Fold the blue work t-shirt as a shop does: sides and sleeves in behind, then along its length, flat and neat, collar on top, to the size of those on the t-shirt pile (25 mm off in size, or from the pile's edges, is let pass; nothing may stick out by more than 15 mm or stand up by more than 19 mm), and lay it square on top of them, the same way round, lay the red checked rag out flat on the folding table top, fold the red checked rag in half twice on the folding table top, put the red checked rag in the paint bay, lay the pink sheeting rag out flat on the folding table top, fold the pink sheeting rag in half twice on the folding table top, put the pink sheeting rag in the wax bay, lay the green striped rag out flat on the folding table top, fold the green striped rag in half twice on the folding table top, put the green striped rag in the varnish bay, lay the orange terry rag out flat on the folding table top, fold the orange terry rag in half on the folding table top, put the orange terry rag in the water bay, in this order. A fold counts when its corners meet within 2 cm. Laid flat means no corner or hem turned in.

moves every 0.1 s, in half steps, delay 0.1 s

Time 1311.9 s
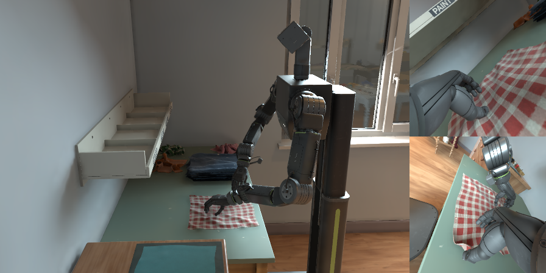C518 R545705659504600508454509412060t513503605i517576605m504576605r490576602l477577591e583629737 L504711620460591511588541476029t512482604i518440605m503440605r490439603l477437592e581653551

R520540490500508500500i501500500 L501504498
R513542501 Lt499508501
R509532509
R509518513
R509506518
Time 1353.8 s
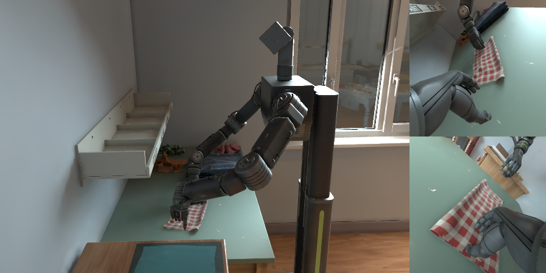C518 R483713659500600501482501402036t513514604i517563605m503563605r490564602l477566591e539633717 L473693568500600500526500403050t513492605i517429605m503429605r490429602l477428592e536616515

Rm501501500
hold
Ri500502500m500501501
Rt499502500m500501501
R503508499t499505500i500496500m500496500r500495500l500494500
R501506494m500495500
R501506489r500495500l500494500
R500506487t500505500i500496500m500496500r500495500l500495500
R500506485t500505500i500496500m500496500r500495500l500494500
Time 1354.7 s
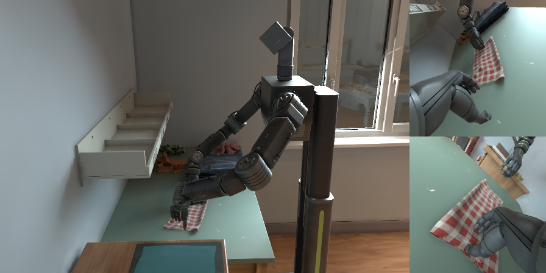C518 R483713658500600501482501402031t512515605i518559605m504559605r490559602l476560591e539634716 L473693568500600499526500403050t513492605i517429605m503429605r490429602l477428592e536616515

R500506482t501506500m500496501r500495500
R500504485t501501500i500497501m500496501r500495500l500495500
Ri500497500m500496500r500495500l500495500
R503506495i500496500m500495500r500495500l501495500
Ri500495500m500495500r500495500l501495500
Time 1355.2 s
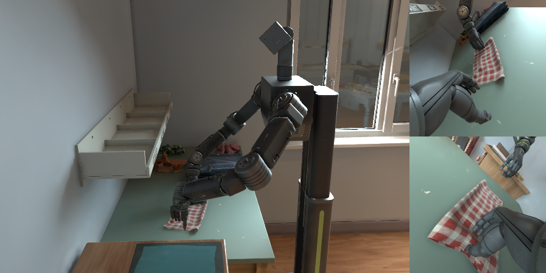C518 R482713655500600501482501402026t512513605i518552605m504551605r490550602l476551591e538634715 L473693568500600499526500403050t513492605i517429605m503429605r490429602l477428592e536616515

Rm500495500r500495500l500495500
Ri500496500m500495500r500495500l500496500
Ri500495500m500495500r500495500l500496500
Ri500495500m500495500r500495500l500495500
Ri500495500m500495500r500494500l500495500
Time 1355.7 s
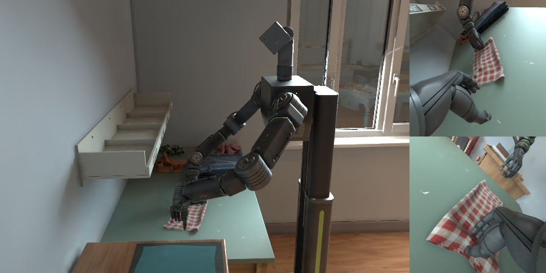C518 R482713654500600501482501402020t512513605i518546606m504544606r490543603l477544592e538634714 L473693568500600499526500403050t513492605i517429605m503429605r490429602l477428592e536616515

Ri500494500m500495500l500495500
Ri500494499m500495500
Ri500494499
Rt501513499i499497499m500498499
Rt501520497i499495498m500497498
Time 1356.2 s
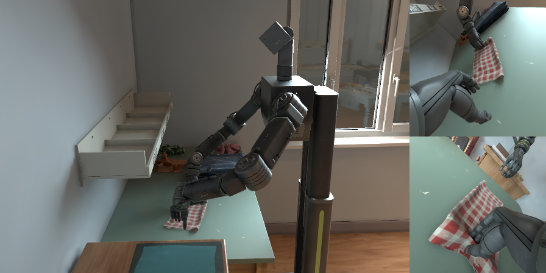C518 R482713655500600501482501402013t512513605i518539604m504538605r490539602l477540592e538634714 L473693568500600499526500403050t513492605i517429605m503429605r490429602l477428592e536616515

Rt502523496i499494498m500496498
hold
Rt501514496
Rt501514496i499494497
hold
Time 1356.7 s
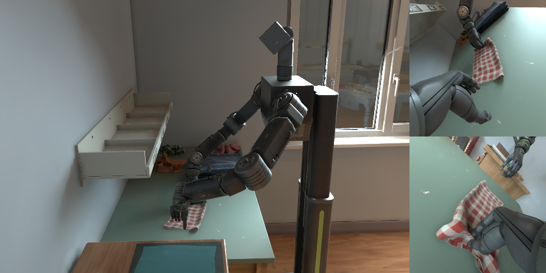C518 R482713655500600501482501402000t512525604i517537604m503537605r490538602l477540592e538634714 L473693568500600499526500403050t513492605i517429605m503429605r490429602l477428592e536616515

hold
R504502500
R504498500
R504494500
R504488500
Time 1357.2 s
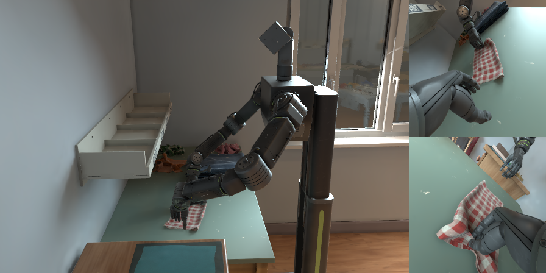C518 R482713655500600501482501402000t512525604i516538604m503537605r490538602l477540592e538634715 L473693568500600499526499403050t513492605i517429605m503429605r490429602l477428592e536616515

R502482501
R501476498
R501474498
R502474496
R501476498
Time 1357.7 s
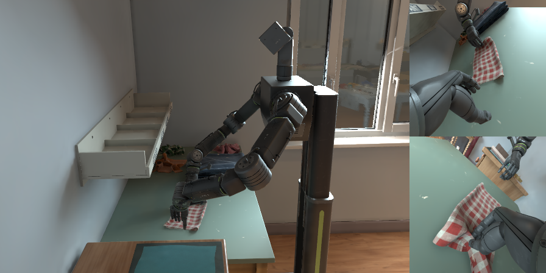C518 R482709654500600501482501402000t512525604i516538604m503537605r490538602l477540592e538633717 L473693568500600499526499403050t513492605i517429605m503429605r490429602l477428592e536616515

R501478498
R501482498
R501488498
hold
R503496499
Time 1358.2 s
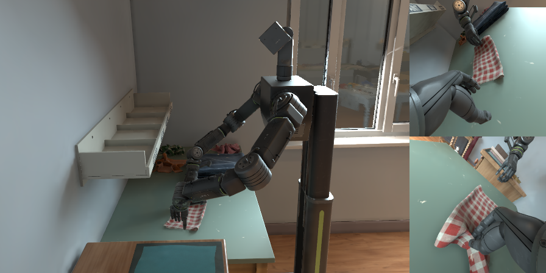C518 R482705654500600501482501402000t512525604i516538604m503537605r490538602l477540592e538631718 L473693568500600499526500403050t513492605i517429605m503429605r490429602l477428592e536616515

hold
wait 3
R500494500
R500490500
R499480497
R499474497
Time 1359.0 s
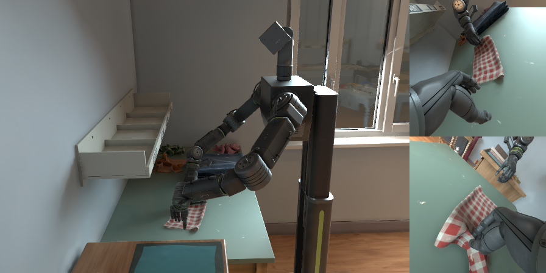C518 R482704654500600501482501402000t512525604i516538604m503537605r490538602l477540592e537631718 L473693568500600499526499403050t513492605i517429605m503429605r490429602l477428592e536616515

R499466493
R499460488
R497460483
R495460478
R495464473
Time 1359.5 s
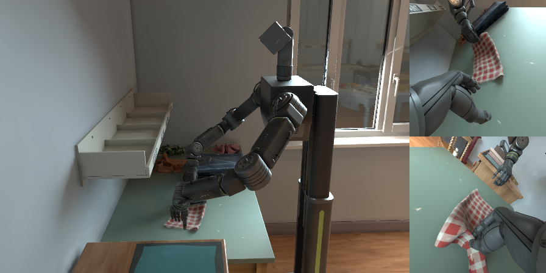C518 R481697651500600501482501402000t512525604i516538604m503537605r490538602l477540592e536629720 L473693568500600499526499403050t513492605i517429605m503429605r490429602l477428592e536616515

R495468469498500499500
R493472464
R494476462
R493480459
R493484457
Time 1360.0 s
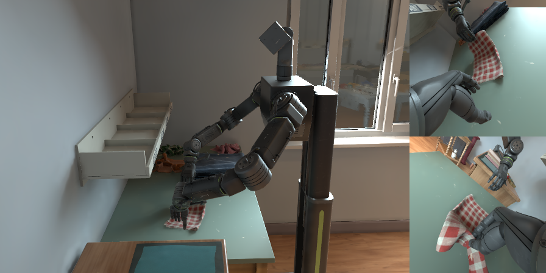C518 R480691644500600500482500402000t512525604i516538604m503537605r490538602l477540592e533628717 L473693568500600499526499403050t513492605i517429605m503429605r490429602l477428592e536616515

R492486456
R493486455
R492488456
R492488456
R492492456
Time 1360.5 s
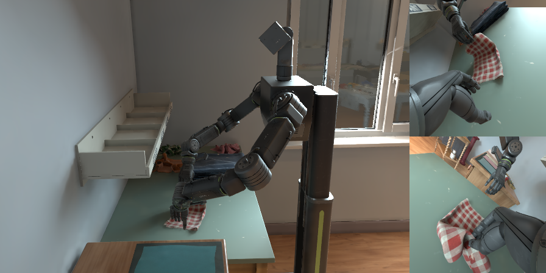C518 R478689635500600500482500402000t512525604i516538604m503537605r490538602l477540592e529629710 L473693568500600499526499403050t513492605i517429605m503429605r490429602l477428592e536616515

R491496458
R492500456
R492502456e479500464
R494504455
R493506457
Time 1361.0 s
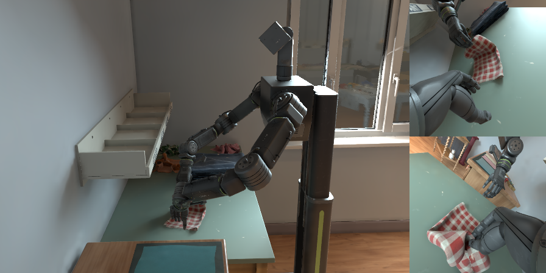C518 R475689625500600500482500402000t512525604i516538604m503537605r490538602l477540592e525630703 L473693568500600499526499403050t513492605i517429605m503429605r490429602l477428592e536616515

R493510457
R493512459
R494516460
R494518462
R493522464
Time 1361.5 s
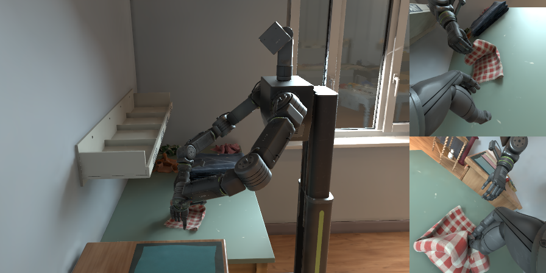C518 R474691617501600500482501402000t512525604i516538604m503537605r490538602l477540592e522631694 L473693568500600499526500403050t513492605i517429605m503429605r490429602l477428592e536616515

R493524464
R494526466
R496528467
R497528472
R498526477
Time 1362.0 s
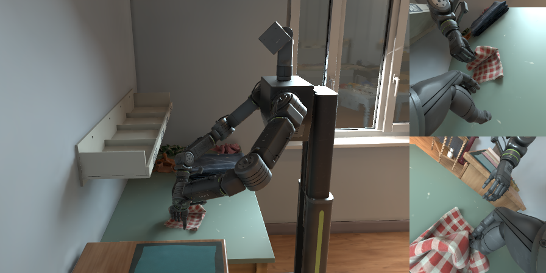C518 R472698609501600500482500402000t512525604i516538604m503537605r490538602l477540592e521633685 L473693568500600499526500403050t513492605i517429605m503429605r490429602l477428592e536616515

R500520482
R501514487
hold
hold
hold
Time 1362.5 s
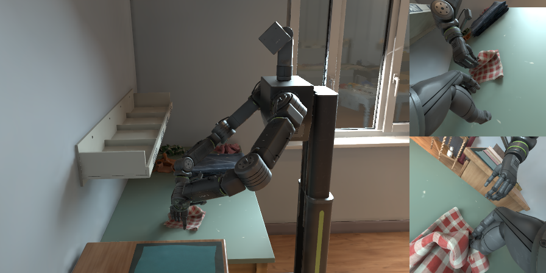C518 R472701606500600500482500402000t512525604i516538604m503537605r490538602l477540592e522634681 L473693568500600500526500403050t513492605i517429605m503429605r490429602l477428592e536616515

hold
hold
hold
R501498503
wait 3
R502500501
R503502499
R502508496
R501512494
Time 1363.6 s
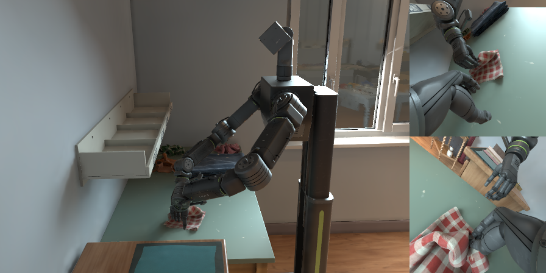C518 R471702606500600500482500402000t512525604i516538604m503537605r490538602l477540592e522634680 L473693568500600500526500403050t513492605i517429605m503429605r490429602l477428592e536616515

R501516489
R501518487
R501520487
R500522491
R501522494
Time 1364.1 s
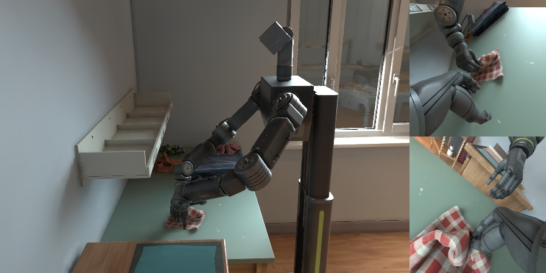C518 R471706603500600500482500402000t512525604i516538604m503537605r490538602l477540592e522634675 L473693568500600500526500403050t513492605i517429605m503429605r490429602l477428592e536616515

R500520496
R502514496
R501510498
hold
hold
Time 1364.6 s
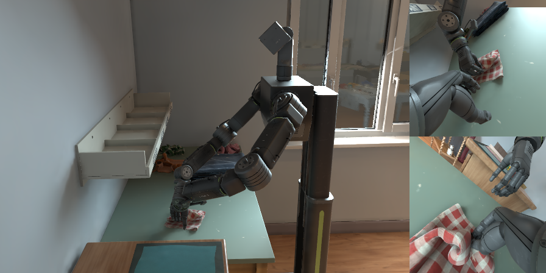C518 R471709602500600500482500402000t512525604i516538604m503537605r490538602l477540592e523635671 L473693568500600500526500403050t513492605i517429605m503429605r490429602l477428592e536616515

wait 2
R503498499t502512497i501496498m501499499r499502500l500502501
R503498495499502502500t501504499i501507502m500509501r499507500l498510501
R502498492t501495500i502519502m500519500r499519501l499518501
R501498489t500491501i500520502m500520500r499520500l500523500
R499498488t500489501i500515500r500515500l502515499
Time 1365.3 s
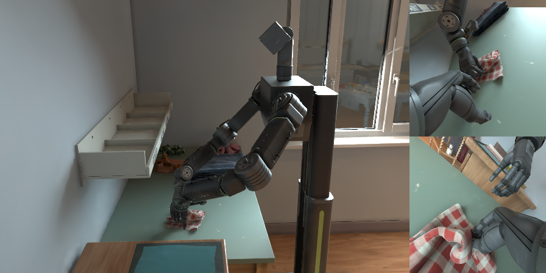C518 R471709601500600500481500402012t513525604i518549606m503550605r488550603l475552593e523635670 L473693568500600500526500403050t513492605i517429605m503429605r490429602l477428592e536616515

R498494486t500494500i500509499m500509500r501508499e490486478
R498490481t500498500m500504500l501502499e488484479
R498486481e485482480
R497478479e483480485
R499468479
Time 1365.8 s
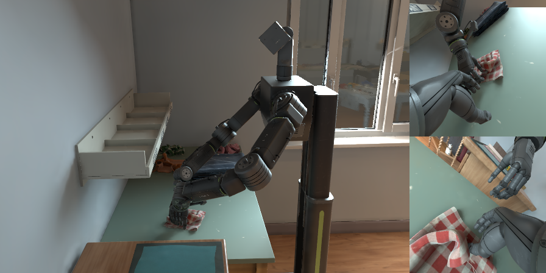C518 R470708597500600500481500402032t513517604i518561605m503562605r489562602l477564592e521632666 L473693568500600500526500403050t513492605i517429605m503429605r490429602l477428592e536616515

R500456482
R501450487
R503452495
R503460504
R505460509
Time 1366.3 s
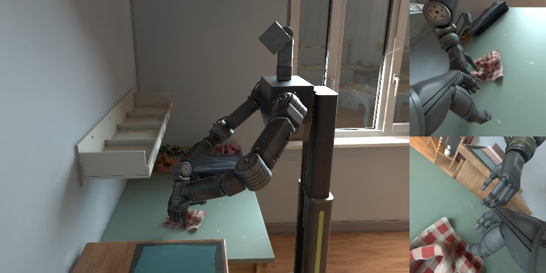C518 R469700594499600500481500402032t513517605i518561605m503562605r489562602l477564592e518629670 L473693568500600500526500403050t513492605i517429605m503429605r490429602l477428592e536616515

R507454514
R509446524
R512444536498506499500
R514456546495516502500
R515470549490526502500
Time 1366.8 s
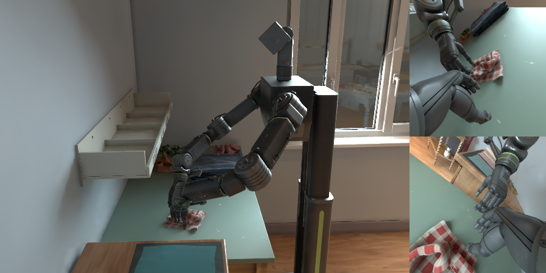C518 R470690598499600500479500402032t513517605i518561605m503562605r489562602l477564592e516627681 L473693568500600500526500403050t513492605i517429605m503429605r490429602l477428592e536616515

R516482547488534503500
R515488543487538505500e527516565
R514494537487538505500
R512496536488538507500
R510496536488538507500
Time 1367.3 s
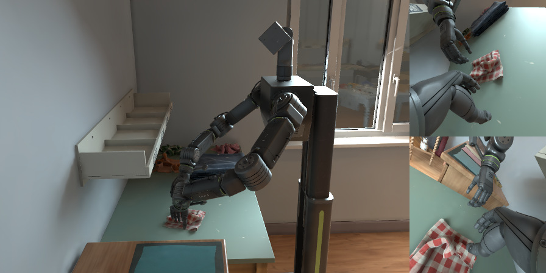C518 R473687607495600492456491411032t513517605i518561605m503562605r489562602l477564592e522631695 L473693568500600500526500403050t513492605i517429605m503429605r490429602l477428592e536616515

R510496536488538507500
R509498537488538507500
R509498537488538507500
R507500541489540508500
R507502541489540510500
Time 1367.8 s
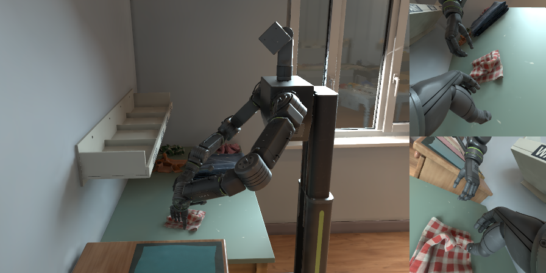C518 R474686614487598486434481427032t513517605i518561605m503562605r489562602l477564592e534639701 L473693568500600500526500403050t513492605i517429605m503429605r490429602l477428592e536616515

R506506540490538511500
R504510539490538513500
R505512537491538514500
R505514536493538514500
R506516534492538516500
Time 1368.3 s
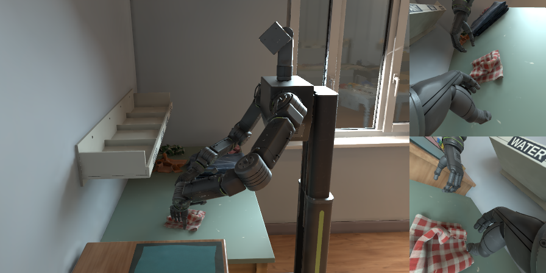C518 R474688622474595484418470451032t513517605i518561605m503562605r489562602l477564592e549648701 L473693568500600500526500403050t513492605i517429605m503429605r490429602l477428592e536616515

R503516532494538517500
R504518529495534515500
R503518526496530514500
R504514520498524510500
R503510512498518508500
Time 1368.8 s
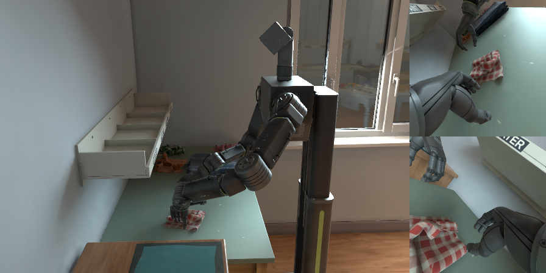C518 R474691628462592487413460471032t513517605i518561605m503562605r489562602l477564592e563654695 L473693568500600500526500403050t513492605i517429605m503429605r490429602l477428592e536616515

hold
hold
hold
hold
hold
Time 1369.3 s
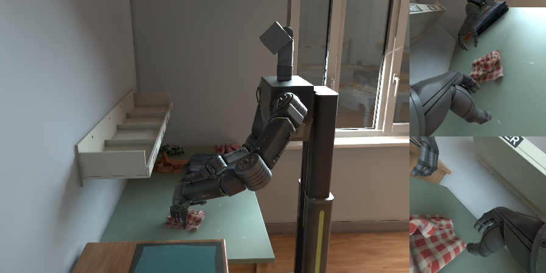C518 R474692629459591489412458477032t513517605i518561605m503562605r489562602l477564592e565655693 L473693568500600500526500403050t513492605i517429605m503429605r490429602l477428592e536616515

hold
R502504501499496502500t500506500i500496500m500495500r500495500l500495500 L504496506
R500508500498494504500 L506494511498498499500
R496516498497488505500t500506500i500496500m500495500r500495500l500495500 L511490523496496498500
R495522497496482509500t500505500i500496500m500495500r500495500l500495500 L516486532495494497500e492486498
R492528498495476511500t500504500i500496500m500495500r500495500l500495500 L522484543494494499500e489484499
R490534498494474513500t500504500i500496500m500495500r500495500l500495500 L526484552492494498500
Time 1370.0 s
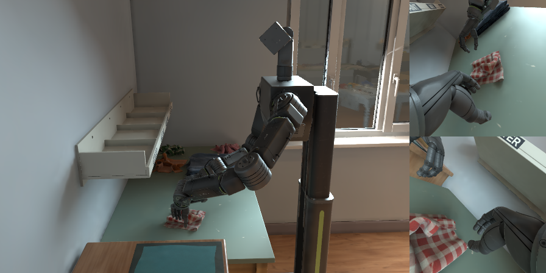C518 R473695628456589484417454470017t513525605i518555605m503554606r489554602l477556592e564654694 L475691572501600497528497404050t513492605i517429605m503429605r490429602l477428592e535614515

R490536498494474513500t500504500i500496500m500494500r500495500l500495500 L527484561492492498500
R493536497494476513500t500505500i500496500m500494500r500495500l500495500 L528486564493492497500
R495534497496480509500t500505500i500496500m500494500r500495500l500495500 L527490565495492497500
R497532496497486507500t500505500i500496500m500494500r500495500l500495500 L527494565496494498500
R500528500t500505500i500496501m500494500r500495500l500495500 L525496565
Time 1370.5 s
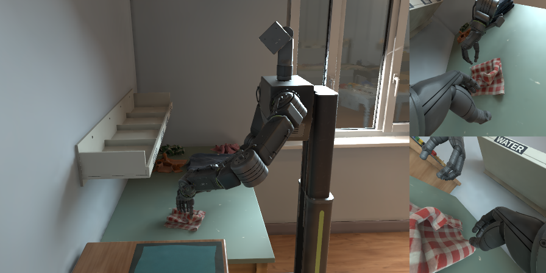C518 R471703627453584474426446459004t513532605i518550605m503546606r489547602l476548592e563654692 L480689585503600492533491406050t513492605i517429605m503429605r490429602l477428592e533614517

R502526501t500505499i500496500r500495500l500495500 L522500566500496500500
R504524502t500504500i500494500r500497500 L520504562500496500500
R503522499t500502499i500497499m500499499 L519508564500496500500
R503520499t500507498i499496499m500498499 L520512562500496500500
R503518499t501512496i499494497m500497498 L518516561
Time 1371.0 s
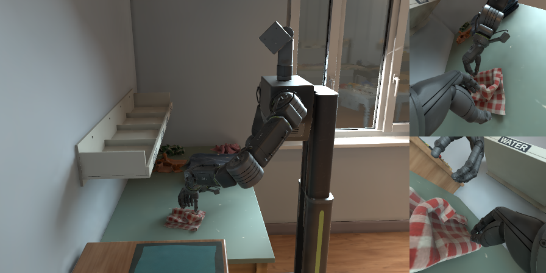C518 R471708627453584473427445458000t513535605i518545606m503542605r489542602l476544592e565656687 L484690597503600492535491407050t513492605i517429605m503429605r490429602l477428592e530618522

R503514499t501514495i499492497m500495498r500496500l501497500 L516518556
R502510501l501496500 L515518549e486520531
Rm501495498 L512514536
L508510526
R502500501 L506506516
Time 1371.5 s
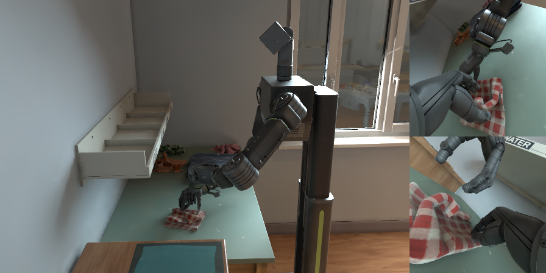C518 R471710626453584473427446458000t512539604i517545606m503540605r489538602l477540592e566656685 L486694607503600492536491407050t513492605i517429605m503429605r490429602l477428592e527622528

R502500501 L503502508500498500500
L503500504
hold
hold
hold
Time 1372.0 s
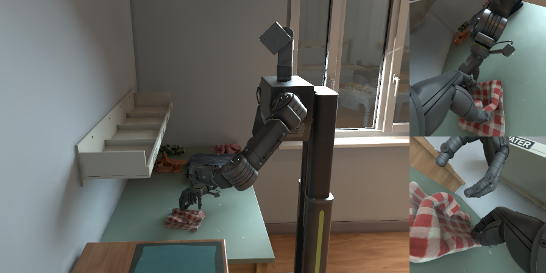C518 R471710626453584473427446458000t513539604i517545606m504540605r489538602l477540592e566656685 L486694608504600492537491408050t513492605i517429605m503429605r490429602l477428592e527623529

hold
hold
hold
L501498503
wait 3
R502500501
R502502501
R502504501
R502506501
R502506501
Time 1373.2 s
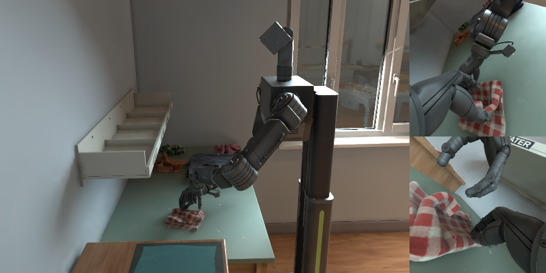C518 R471711627453584473427445458000t513539604i517545606m504540605r489538602l477540592e566656684 L486694608504600492537491408050t513492605i517429605m503429605r490429602l477428592e527623529

hold
hold
hold
R502504501
L505506498497502501500t500506500i500494500m500494500r500494500l501496499
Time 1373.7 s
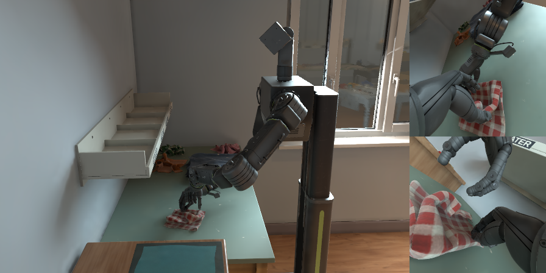C518 R471711627453584473427446458000t513539604i517545606m504540605r489538602l477540592e566657683 L486694608504600492537491408050t513492605i517429605m503429605r490429602l477428592e527623529

R502502501 L510516493492504498500t500512500i500489500m500488500r500489500l500492497
R502502501 L512526493490506498500t500516499i500484499m500484500r500485500l500489496
R502504501 L511532494490506498500i500489499l500490496
L511536496492504498500r500494500l500493497
R502504501 L507538499
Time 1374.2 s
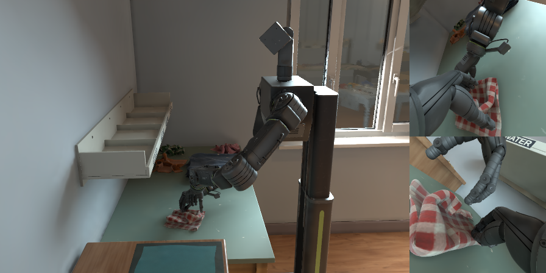C518 R471712627453584473427445458000t513539604i517545606m504539605r489538602l477540592e566657683 L488699607504599487534486407081t512508604i517413605m503413605r490413602l477415588e527624531

R502504501 L504540502r500499500
L503540504
R500504500 L504536497
L506528483
L507518475
